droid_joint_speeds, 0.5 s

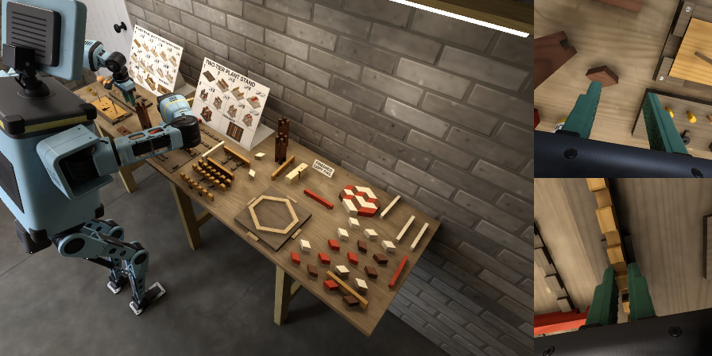R joints 103 21 -100 93 -96 79 -17, 477 -68 39, 0 -1 -100, -100 1 0, 12. L joints 123 49 -113 109 -85 76 57, 462 252 115, 0 0 -100, 1 100 0, 44. Torso joints 468. Base. Camera -152 -1156 1076, 51 44 -74, 65 -76 0

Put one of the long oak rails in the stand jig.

[-0.02, 0.00, -0.01, -0.01, -0.02, -0.02, 0.00, 1.00, 0.00, 0.00, 0.00, 0.00, 0.00, 0.00, 0.00, 0.60, -0.001, 0.000, 0.000, 0.000]
